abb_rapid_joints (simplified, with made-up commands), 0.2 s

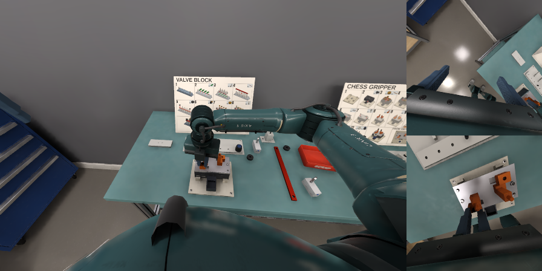R joints 75 27 -86 108 -104 91 -78, 395 -62 960, 0 0 -100, -37 -93 0, 15. L joints -3 118 17 111 -69 81 -133, 403 400 1209, 24 8 -97, 34 -94 0, 110. Torso joints 466. Base. Head -10 45. Camera 109 -14 1396, 70 -12 -71, -17 -98 0
T_ROB_R: MoveAbsJ [74.9,27.4,-86.5,108.3,-104.0,91.0,-78.1], v10, fine, tool0;
T_ROB_R: g_MoveTo 14.6;
T_ROB_L: MoveAbsJ [-2.5,118.5,16.5,110.7,-69.3,81.0,-133.4], v10, fine, tool0;
T_ROB_L: g_MoveTo 110.0;
Set_torso [465.7];
Set_base [0.0,0.0,0.0];
Set_head [-10.1,45.0];

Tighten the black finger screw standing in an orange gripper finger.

T_ROB_R: MoveAbsJ [75.9,27.6,-87.5,108.1,-102.9,90.1,-94.3], v20, fine, tool0;
T_ROB_R: g_MoveTo 0.0;
